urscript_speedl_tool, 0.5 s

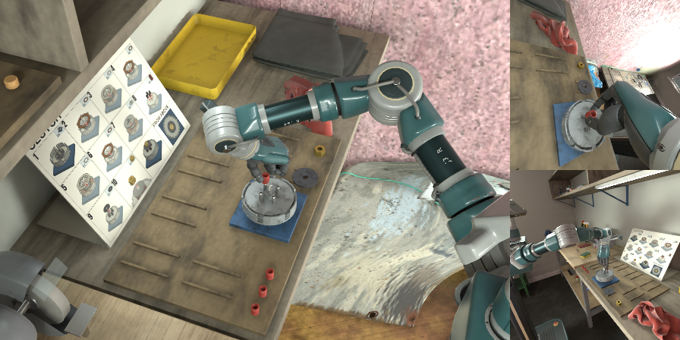R 25 965 887, 1 100 0, 87 -1 50, 4, tips 15 32 124, 16 58 126, 6 44 67, -10 41 60, -22 40 54. Base. Camera 1084, 0 73 68, 100 0 0

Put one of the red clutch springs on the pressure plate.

speedl(in_tool([0.002, 0.002, 0.013, 0.03, -0.01, 0.00]), a=5)
rq_move(255)
set_thumb([0.000, 0.000, 0.000])
set_index([0.000, 0.000, 0.000])
set_middle([0.000, 0.000, 0.000])
set_ring([0.000, 0.000, 0.000])
set_little([0.000, 0.000, 0.000])
set_base([0.000, 0.000, 0.000])
